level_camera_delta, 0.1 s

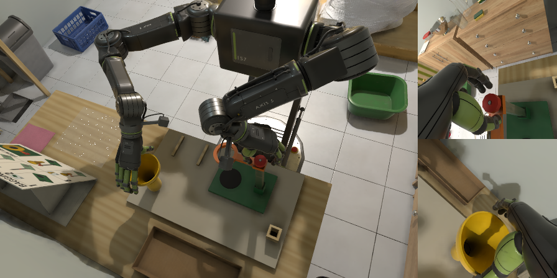R -307 800 380, 0 100 -1, -25 -1 -97, 96, tips 15 -29 113, 21 122 113, 4 123 114, -13 123 111, -29 119 90. L 55 704 345, 0 100 0, -100 0 0, 48, tips 15 -15 124, 24 -78 125, 6 -78 125, -10 -40 66, -22 -39 60. Base. Camera 947, -11 85 51, 99 12 0

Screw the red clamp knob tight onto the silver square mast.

R500500500t500500500i500500500m500500500r500500500l500500500 L498500498500500500488t500489500i500511500m500511500r500500500l500500500 B500500500
